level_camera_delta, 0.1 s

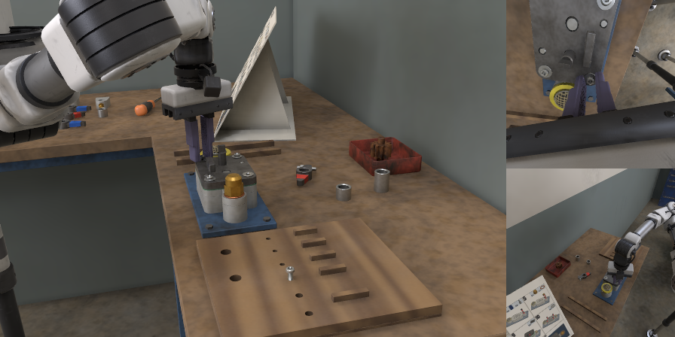R -100 304 873, 0 100 0, -81 0 -59, 15. Base. Camera 383, -1 36 93, 100 3 0

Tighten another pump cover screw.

R500500500500460500500 B500500500
